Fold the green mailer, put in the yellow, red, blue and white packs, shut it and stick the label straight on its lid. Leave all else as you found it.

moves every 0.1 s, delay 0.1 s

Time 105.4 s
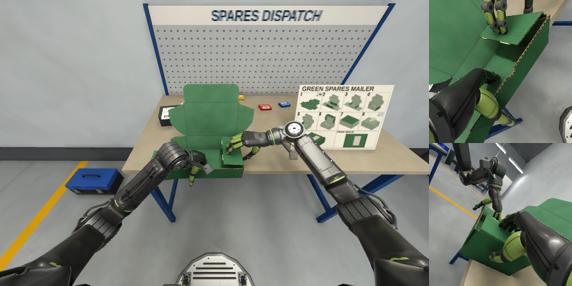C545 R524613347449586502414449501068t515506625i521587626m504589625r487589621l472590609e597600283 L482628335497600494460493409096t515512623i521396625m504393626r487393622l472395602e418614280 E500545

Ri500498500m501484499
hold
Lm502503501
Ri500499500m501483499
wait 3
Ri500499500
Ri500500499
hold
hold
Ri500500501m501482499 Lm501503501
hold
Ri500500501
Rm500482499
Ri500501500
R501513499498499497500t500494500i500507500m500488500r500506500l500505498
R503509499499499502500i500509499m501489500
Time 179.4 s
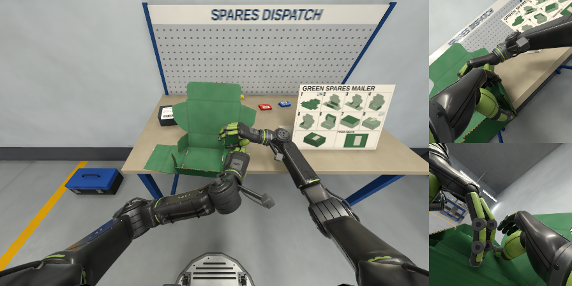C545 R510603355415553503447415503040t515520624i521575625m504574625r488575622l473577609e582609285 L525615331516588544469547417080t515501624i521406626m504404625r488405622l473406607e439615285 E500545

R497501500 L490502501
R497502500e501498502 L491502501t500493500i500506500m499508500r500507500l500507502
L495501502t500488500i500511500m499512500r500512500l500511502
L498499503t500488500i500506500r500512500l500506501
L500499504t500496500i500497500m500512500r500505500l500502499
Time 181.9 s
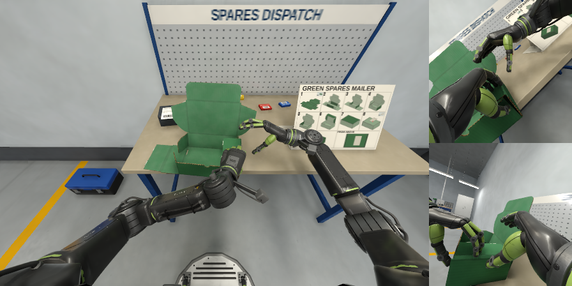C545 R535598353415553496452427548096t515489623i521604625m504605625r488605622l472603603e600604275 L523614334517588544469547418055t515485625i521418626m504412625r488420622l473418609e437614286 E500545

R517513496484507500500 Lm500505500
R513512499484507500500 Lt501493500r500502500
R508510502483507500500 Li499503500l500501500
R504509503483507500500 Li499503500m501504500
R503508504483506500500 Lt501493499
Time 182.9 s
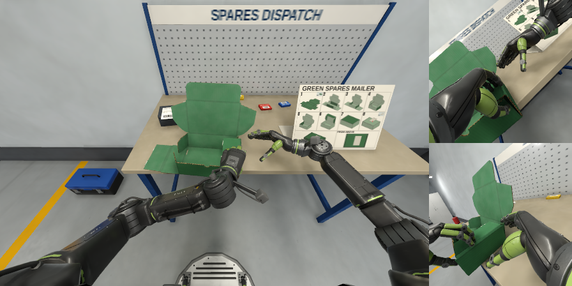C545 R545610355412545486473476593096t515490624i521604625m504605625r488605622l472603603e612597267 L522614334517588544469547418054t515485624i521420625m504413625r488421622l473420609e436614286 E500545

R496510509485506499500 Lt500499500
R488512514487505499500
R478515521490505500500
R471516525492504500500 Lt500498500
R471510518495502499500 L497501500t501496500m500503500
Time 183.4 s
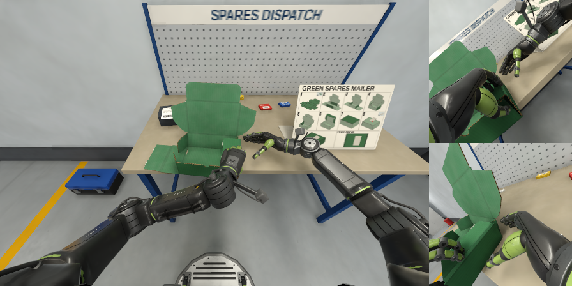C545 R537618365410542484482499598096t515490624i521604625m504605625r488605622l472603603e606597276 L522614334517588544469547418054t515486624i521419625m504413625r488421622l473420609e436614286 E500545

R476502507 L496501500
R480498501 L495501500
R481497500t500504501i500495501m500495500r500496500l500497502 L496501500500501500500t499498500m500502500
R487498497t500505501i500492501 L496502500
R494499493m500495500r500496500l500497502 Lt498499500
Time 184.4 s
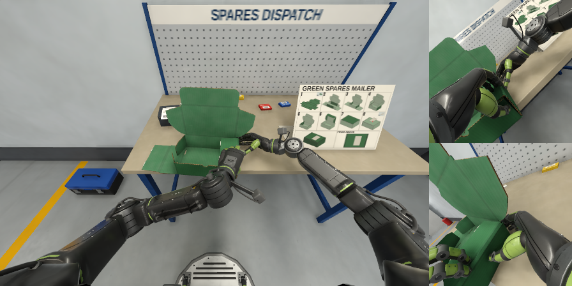C545 R527619362411542484482500598063t513514627i521592627m504592625r488594622l473595607e605597277 L521614334517588545468548418054t515486625i521420625m504414625r488422622l473420609e435614285 E500545

Rt504525495i499482499m500493500r499496500l500497501
Rt506520492i499472496m500481498r499487500l500488502 Lt501495499i500501500
Rt505510495i500476497m500483499r500479500l500480502 Lt501491499i500503500m500503500
Rt505502498i500481498m500487499 Lt502490499
Rt505498500i500485499 L499502501
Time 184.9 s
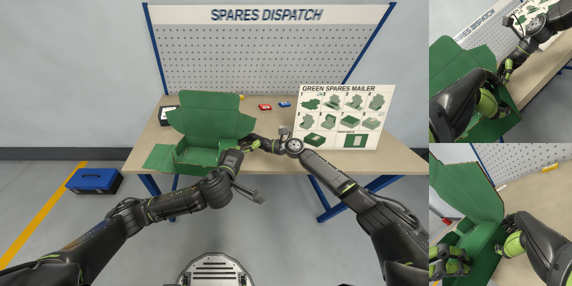C545 R527618362411543484483500598040t511529623i521584626m504583626r487580622l473579609e606597277 L521613334517588544468548418056t513489624i521422625m504415625r488422622l473420609e435614285 E500545

Rt504496501i500489499m500494499r500498499 L497503502499499500500
Rt504495501i500491499m500495499r500498499 L495503503
Rt504494501i500492499m500496499 L494504504500498500500e495498502
Rt504493501i500493499r500499500 L493505504t501490500m500501501e495498501
Rt503494501m500496499 L494506505t500491500i500499500
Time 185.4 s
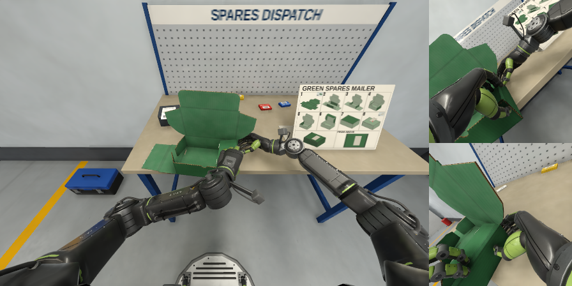C545 R527618362411543485483500599045t513522623i521583625m504581626r487578622l473575609e605597277 L520614334517588544469548418055t517489624i521423625m505414625r488422622l473420609e433614286 E500545

Rm500496500 L494507505t499492500
Rt502497501i500493500r500499500
R497501496m500496500 Lt498490499i500501500
Rt501498500r500499500
Lt498490499
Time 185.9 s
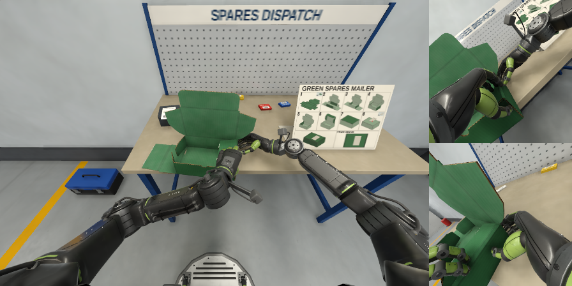C545 R527619363411543485483500599051t515518624i521584626m504582626r487579622l473575609e605597277 L519614334518588544469548418055t518488624i521423625m505413625r488422622l473420609e433614286 E500545

R499500496t500498500i500493500m500496499r501500500l500501500
R505500498t500492501i500500501m500503500r501507501l499507500
R513501500500500501500t500481501i500508501m500514500r501513501l499519498 Lt497492500i500499500
R518501501t500475499i500518499m500519500r500520500l500523495 Lt498494500
R520499497501499499500t500493499i499504499m500504499r500506499l501510499 Li500498500m499506500
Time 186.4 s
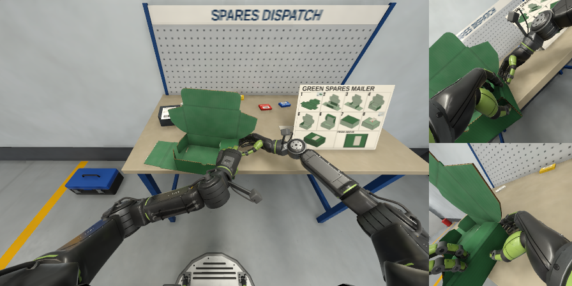C545 R531619363410542485484500599071t515505625i521590627m504590626r488588623l472587609e606598276 L519614335517588545469548418053t516484624i521423625m505409625r488422622l473420609e433614286 E500545

R519492486507496497500t500496499i500504499m500503499r500506499l500506498 Lt499499500
R517487475513492496500 Lm499506500
R515486472515490495500l500502499 Lt499499500i500499500
R512488476516490495500 Lt499497500
R505492485516490495500 Lt500496500i500501500m500507500
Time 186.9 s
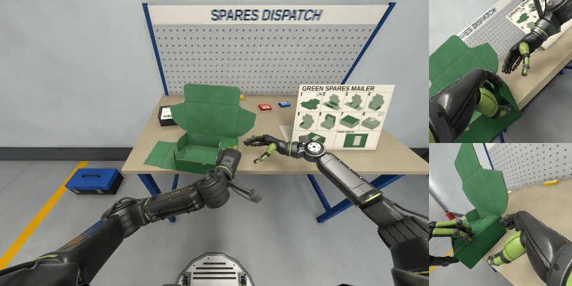C545 R542614352416552484470480593086t515496624i521597626m504597625r488597622l473596607e613596266 L519614335517588545469548418054t516484624i521421625m504409625r488422622l473420609e432614286 E500545

R499496493515490495500 Lt500495500i500502500
R497498497515491495500e497502504 Lt500495500m500508500
R497498497516491495500
R497498496515490495500 Lt499497500m500507500
R497498496515490495500 Lt499498500i500499500
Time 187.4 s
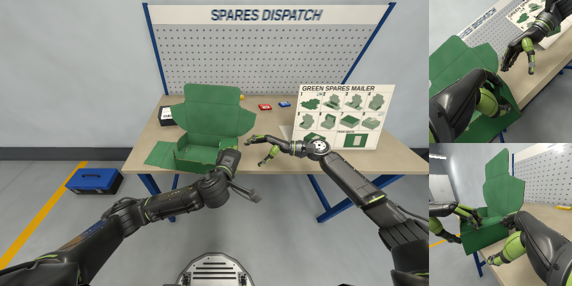C545 R541614349425565487451459577086t515496624i521597626m504597625r488597622l473596607e612598267 L519614335517588545469548418052t516483624i521423625m504409625r488422622l473420609e432614286 E500545

R497498496516490495500 Lt499499500i500498500
R497499496516491495500 Lt499500500
R497499496515491495500
R495498496515490495500 Lt499499500
R490497498515490495500 Lt500495500i500501500
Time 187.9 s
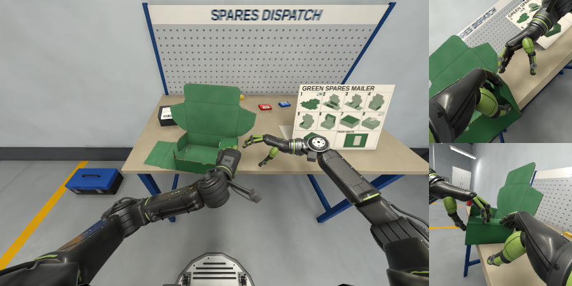C545 R540614348433574494434445551086t515496624i521597626m504597625r488597622l473596607e609599269 L519614335517588545469548418054t516484624i521421625m504409625r488422622l473420609e432614286 E500545

R484497499515491495500 Lt500494499i500502500m500508500
R475496501516491495500
R468495504516491495500e486501517
R464495505515490495500e484500520 Lt499496500
R467496504514491495500t500505500i500496500m500495500r500496500l500498501 Lt499497500i500499500m499507500
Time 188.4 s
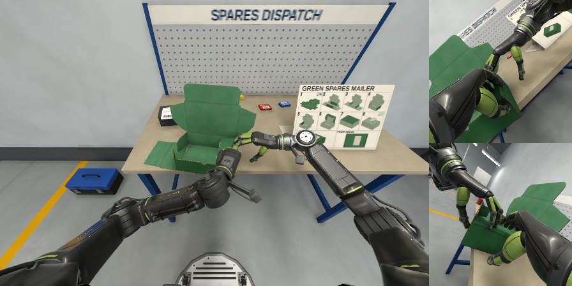C545 R529613349440580505423441524086t515496624i521597626m504597625r488597622l473596607e604601275 L519614335517588545469548418053t516483624i521423625m505409625r488422622l473420609e432614286 E500545

R478500502508495497500 Lt499498500
R488504501503499498500t500505500i500496500m500495500l500495502 Lt499499500i500498500
R492506500500500498500t500505500i500496500m500495500r500496500 Lt499500500
R493507500499500496500t500504500i500496500 Lt499499500
R494507500499500493500i500496500r500496500 Lt500497500i500501500m500507500
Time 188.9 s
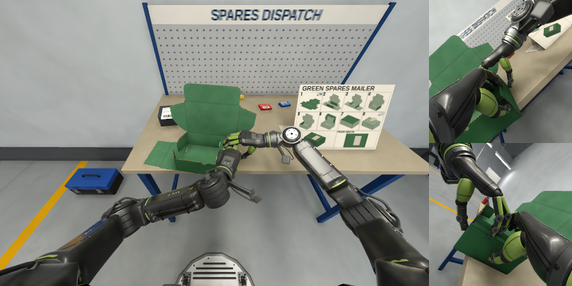C545 R520614351445583509418444514073t515503624i521591626m504590625r488592622l473591609e599601281 L519614335517588545469548418054t516484624i521421625m504409625r488422622l473420609e432614286 E500545

R495506500499501490500t500507500m500498500r500494500l500496501 Lt500494500i500502500m500508500
R497505499499500489500t501523498i500489500m500494499r500494500 L498503500
R498504499499500490500t500505500m500490500r500491500l499496500 Lt500494499
R498504499499500491500t500503500i500496500m500495500r500496500l499497500 L498502499t500496499
R497504498499500491500t500495501i500505500m500495501r500495500l500497500 L498501499499501501500t499498499i500499500m501507499
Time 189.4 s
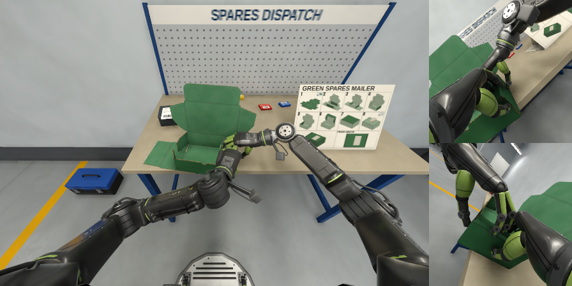C545 R519617351460591506410459515052t515515624i521581626m504582625r488583622l473586610e598597285 L519614335517588545470548418052t516483624i521423625m503409626r488422622l473420609e432614285 E500545

R498505498499500490500t500507500i500497500m501500500r500495500l500494500 L499500499t499500500
R498505498499500490500m501500500 L499499498i500498500
R498505498499500490500m500501499 Lt499501500
R499505498499500490500t501506499i500495499m500498500r500497500l500497500 L499499498499501500500r500501500l500501500
R500505498499500491500t501505499i500495499m499497500r500497500l500497500 L499498498m500504500
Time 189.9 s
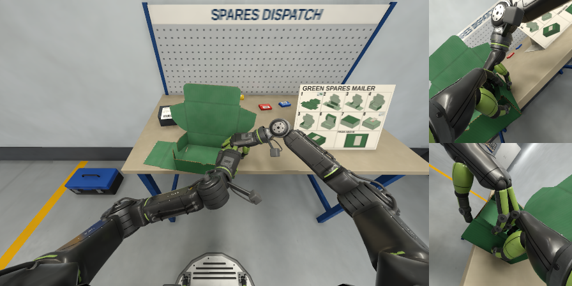C545 R520620351476597503404476516046t515519624i521579626m504581625r488577622l473579609e597593288 L519614334517588545469548418052t515483624i521421625m504412625r488422622l473420609e432614285 E500545

R501506499500500491500t501505499m500497500r500497500l500496500 L499498498499501500500
R502505499500500490500t500506499i500496500m500497500r500497499
R503505498499500491500t500507499i500496500m500497500r500497499l500497500
R504504499499500492500i500495500m500497500 Lt500502500i500498500r500495500l500495500
R505504499499500493500t500505500i500495500m500497500r500497500l500497500
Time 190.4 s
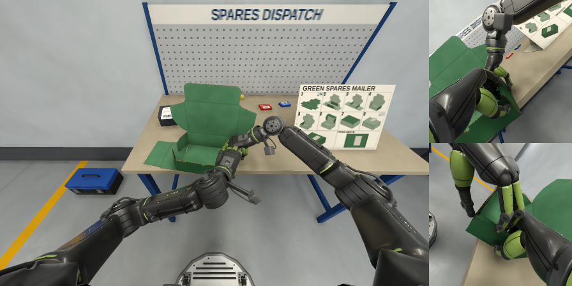C545 R522623350493600501402492517033t516528623i521574625m504576625r488573621l473574609e596590292 L519614334518588544468547418051t515484624i521421625m504414625r488423622l473421609e432614285 E500545

R505503501t500503500i500495500m500497500r500499500l500497500
R504501503t500505499i500494499m500497499l500497500 Lt500502500m500504500
R503501505t500507498i500493499m500496499r500499500l500497500
R503500505t500508498i499492499 Lm500503500
R503499505t500508498m500497500
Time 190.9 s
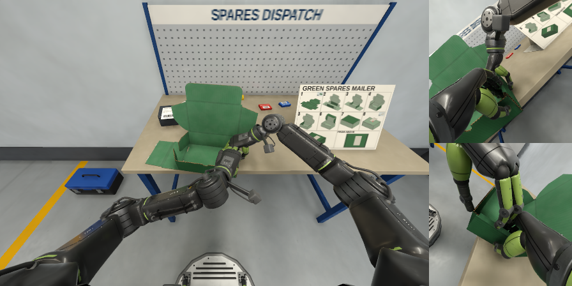C545 R524624352497600500401497517026t516531623i521571625m504572624r488572621l473570609e595589293 L519614334518588544468547418054t515487624i521417625m504419625r488418622l473416609e432614285 E500545

R503499505t501509498i499492499m500497500r500498500l500499500
Rt501511497i500491498m500496499l500499500 Li499502500
Rt501512497i500490498m500495499l500498500 Li499503500
Rt501513496i500490498r500498500
Rt501514496i499489498
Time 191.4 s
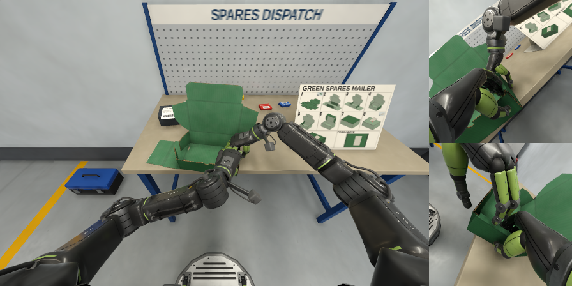C545 R525624353497600500401497516024t516532623i521570625m504571625r488570622l473568609e595588294 L519614334518588544468547418054t515487624i521417625m504419625r488418622l473416609e432614285 E500545

Rt502516495i499488497m500495499r500497499 Lt500495500i500506500m500505500r500505500l500505500
Rt502517495l500499500 L500499502i500505500
Rt502518494i499487497m500494499r500497499 L500498505500501500500m500505500r500505500l500505500
Rt502519493 L501498506t500497500i500505500m500503500r500504500l500503500
Rt502520492i499486496m500493498l500499500 L500498506500501501500i500505500
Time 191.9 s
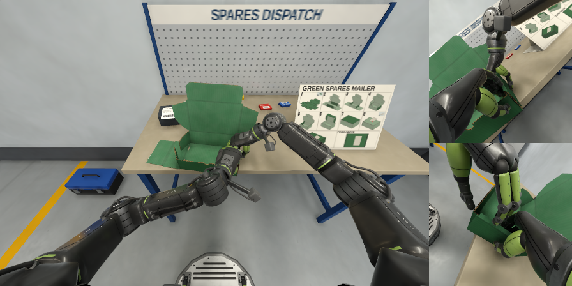C545 R525624354497600500401497517022t515533623i521569625m504570625r488569621l473567609e595588294 L519613335518588544467547418045t515483624i521421625m504424625r488423622l473421609e432613286 E500545

Rt502522492i500485496m500493498 L500498506500502501500t500495500i500502500
L500498506t501480496i500509499m500505499r500504500l500504500
Rt504523491i500484495m501492497l500499500 L500499504t502465490i500516497m500509498
Rt504524490i499483495m501491497r500497500 Lt502472492i500513498m500507498
Rt504525490i499482495l500499500 Lt501480495i500512498m500506499r500505500l500505500
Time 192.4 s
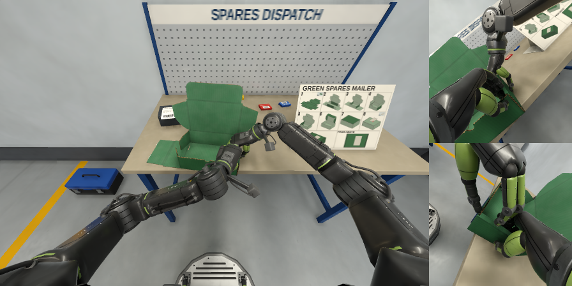C545 R525624354497600500401497517020t514534623i521568625m504569625r488569621l473566609e595588294 L520613337518588543465547419028t516472623i521427625m504431624r488428622l473426609e432612287 E500545

Rt505526489 Lt500489497i500509498m500501500
Rt506527488r500496499 Lt499496499i500505499m500499501
Rt506528487i500482494 Lt499500500i500502500m500496501
L499500501m500497501
Rt506530486i500481493m500491497r500496499 L499500501t499500500i500501500m500498501
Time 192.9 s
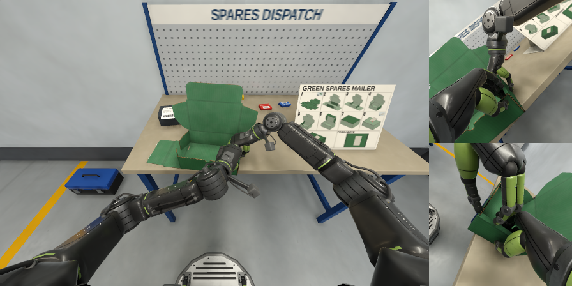C545 R525624354497600500401497517019t514535622i521567625m504568625r487568621l473566609e595588294 L520612338518588543465547419029t516474623i521429625m504431624r488433622l473430609e432612287 E500545

Lt499501500i500499500
Rt506531485i499479493m500490497 L499500500t499501500m500499500
L499499500t499501500i500498500m500499500
Rt507533484r501495499
Rt507533483i500478492 Lt499501500
Rt507534482i500477491m501490496 Lt499504501i500498501m500496501r500493500l500493500
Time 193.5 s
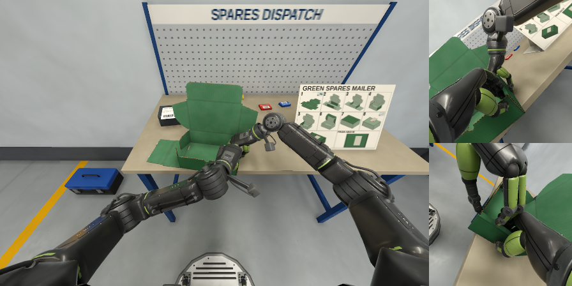C545 R525624354497600500401497517017t515535623i520567625m504568625r488567621l473565609e595588294 L520612338518588543465547419034t515477624i521427625m504430625r488433622l473430609e432612287 E500545

Lt500504501i500499501
Rt506535481i499476491m500489496r500495499
Lt500502500m500499500
Rt506536480i499475490r500495499
hold
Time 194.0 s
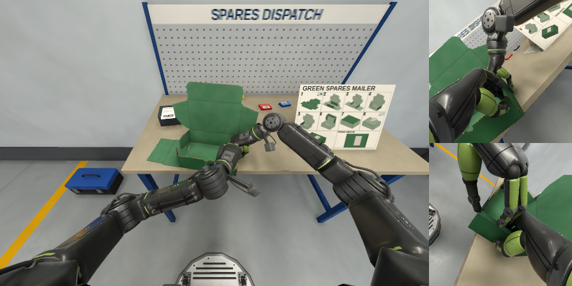C545 R525624353497600500401497516017t516536622i520567625m504567625r488566621l473565609e595588293 L520612338518588543465547419041t515482625i521426626m504426626r488426622l473423609e432612287 E500545

Lt500499500
L499498498t500498500
Ri501474490r500495499
hold
hold
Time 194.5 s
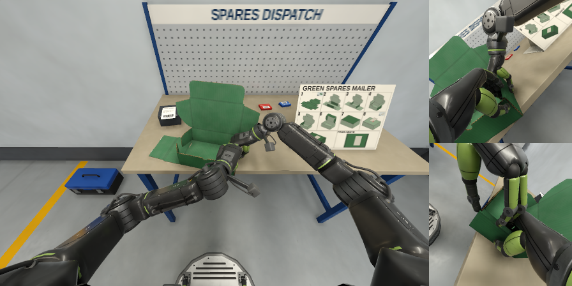C545 R525624353497600500401497516016t517536622i520567625m503567625r488565621l473565609e595588293 L520612338518588543465547419041t515482624i521426626m504426626r488426622l473423609e432612287 E500545

L497498500t500498500
R499499499t503536480r500495499 L495498501
L494498501t500498500
L495498501
L496500501t500498500
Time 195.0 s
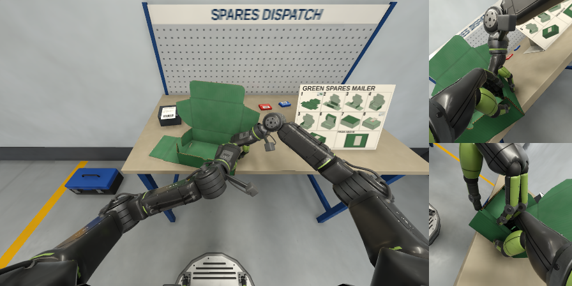C545 R525624354497600500401497517016t518536622i522567625m504566625r487564622l473565609e595588294 L518612338518588543465547419041t516482625i521426626m504426626r488426622l473423609e431611287 E500545

Rt502535480r501494498 L497503501
L497504500t499497500
L497505500
L497506500t498498499
L497507500
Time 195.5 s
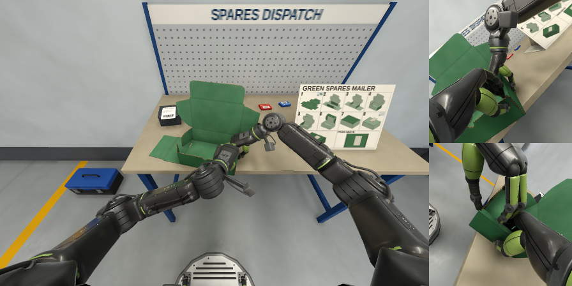C545 R525624354497600500401497517015t517536622i522567625m504566625r488564622l473565609e595589294 L517613338519588544465548419040t517480625i522425626m504426626r488426622l473423609e429612286 E500545

L497507501t497498499
hold
Lt498499500
Li499503499
Li498504499
Rt501535480
Li498505500
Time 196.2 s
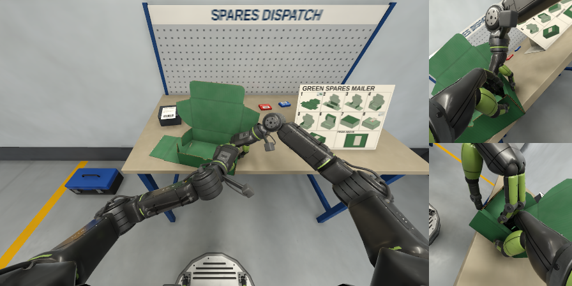C545 R525624354497600500401497517015t517536622i522567625m504566625r488564622l473565609e594589294 L517613339520587544465549420040t515480624i521424625m504426626r488426622l473423609e429612286 E500545

Lt499499500
L497504501t499500500i499506500
L499499501
L501493500
L501493499i499505499
Lt500498500i500502500
Li501498500
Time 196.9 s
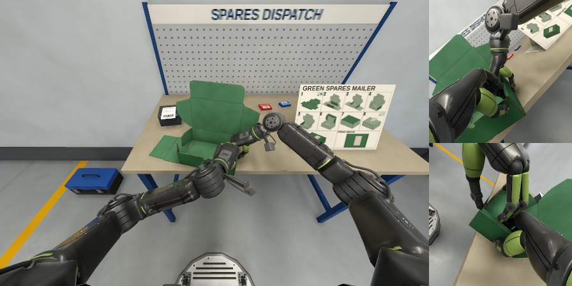C545 R525624354497600500401497517015t517536622i522567625m504566625r488564622l473565609e595588293 L518612338518588543465547419039t514482624i520429625m504426626r488426622l473423609e430612287 E500545

Rt500534481i498474489m501491496 Lt501498500i501496500
Lt501498500i501497500m500499499
hold
hold
Lm500498500
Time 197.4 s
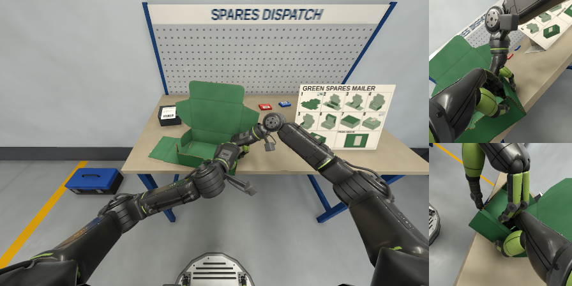C545 R525624354497600500402497517015t517536622i524567625m504566624r488564622l473565609e595588294 L518611338518588543465547419040t515481625i521426625m504425625r488426622l473423609e431612287 E500545

Lt500497500m500498501
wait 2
L490500499499497498500e492500498
L482503499499494496500e486502493
L484510499498496495500m499500500
L491517500498499495500t500500499m500501500
L496521500499500496500t500502500
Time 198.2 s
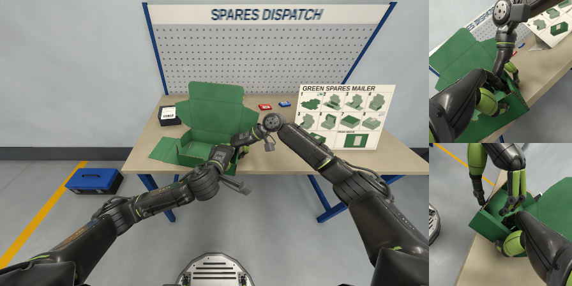C545 R525624353497600500401497517015t517536622i524566625m504566624r488564622l473565609e595589293 L513614338520588543472547416039t515479625i521426625m504424625r488426622l473423609e426613284 E500545

L500520499499500496500
L504512498
L505504498
Ri496474489m500491497r501493498 L506500497
L506500497
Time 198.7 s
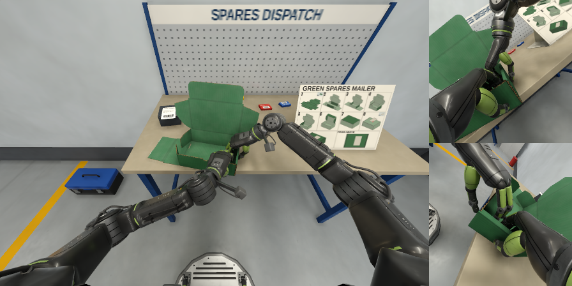C545 R525624354497600500401497517015t517536622i524566625m504566624r488564622l473565609e595589294 L513622338525588541474547415040t515481624i521426625m504425625r488426622l473423609e424616279 E500545

L506501497
L506501497
hold
hold
Ri499477490m501492497 L502500498i501500501
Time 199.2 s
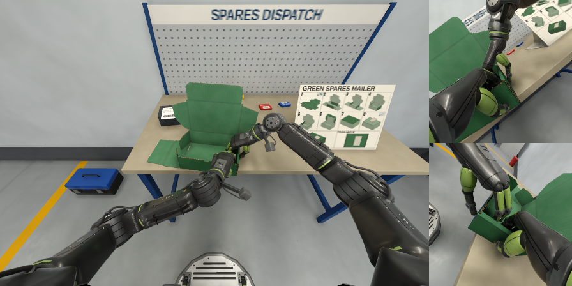C545 R525624354497600500401497517015t514536622i520565625m504566625r488565622l473565609e595589294 L516622338524588542475547415040t515481624i520426625m504425625r488426622l473423609e427617279 E500545

hold
Li502500501
hold
hold
R497498499500498501500t505535481i502478492r501492497 L503500497499499500500i502501500
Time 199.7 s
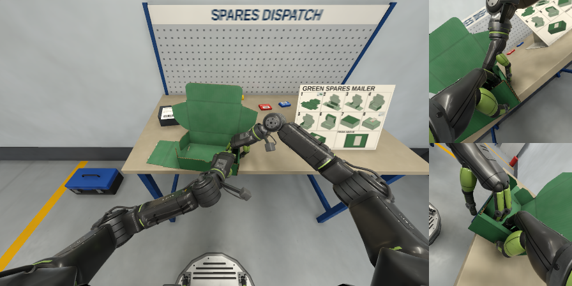C545 R525624354497600500401497516015t513536622i517564624m505565625r488565622l473565609e595588294 L516622338524588542475547415041t515481624i520425626m504425625r488426622l473423609e427617279 E500545

R497498499500496501500 L504500497499497500500
R497498499500495500500 L504500496500496500500i502501499
R497498499501495500500 L504500496500496500500
R497498499501496501500 L505500497500496500500
R497498499500496501500 L505499497500496500500
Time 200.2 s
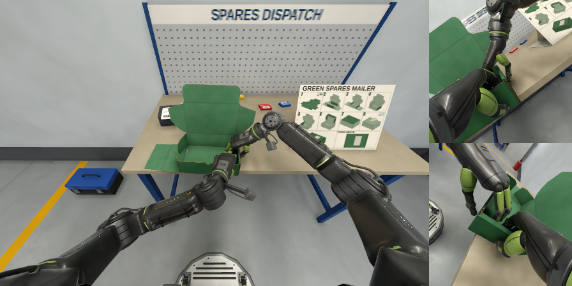C545 R525624353497600500400497509014t513536622i518564625m505565625r488565622l473565609e594588294 L517622337522588543481547414041t515481624i521425625m504425625r488426622l473423609e431619278 E500545

R497498499500495500500 L505499496500496500500
R497498500500495500500 L504498496500495500500e511501502
L500491496500493500500
L497481497500491501500
L498474499500494504500
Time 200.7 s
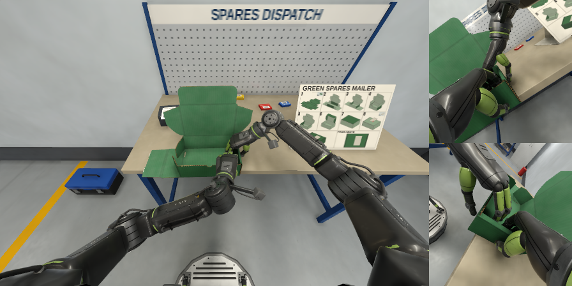C545 R525624353497600499400497501014t513536622i518564625m505565625r488565622l473565609e592588296 L518620336516588545492547412040t515481624i522426625m504425625r488426622l473423609e440619279 E500545

L501475500501500506500i499500501
L508482502501504506500
R499499499t506535482i502478491m500493498r500493497 L512490503501506505500i499500500
L509495502501504503500
hold
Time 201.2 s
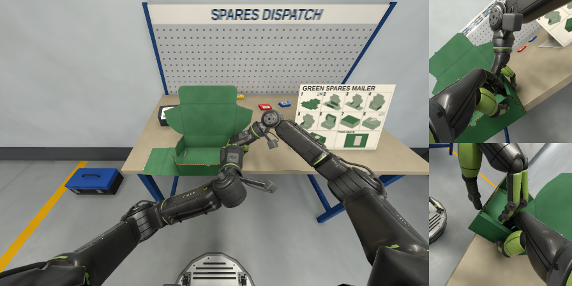C545 R524624353496600499400497502013t514537622i520564625m505565625r488564621l473565609e592588296 L521611337508588546485547413040t515481624i522426626m504425625r488426622l473423609e446615284 E500545

hold
L499498499500500500500
Lt500499500
hold
Lt500498500
L499499499
hold
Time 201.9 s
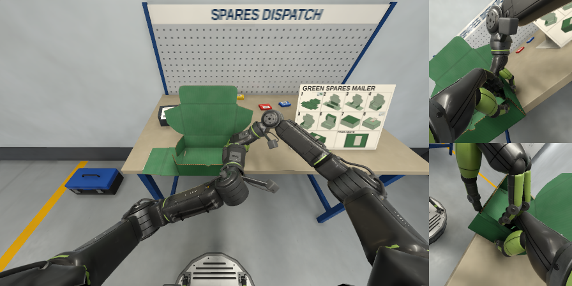C545 R524624353496600499400497502013t515537622i521564625m505565625r488565621l473565609e592588296 L522611337508588546484547413041t515481625i521426625m504426625r488426622l473423609e446615284 E500545

R498498498 Lt501498499
Rt506534481i499477490
hold
R499499499 Lt501498500
hold
L498499499500501500500t501497500
hold
L498500500
L497500500
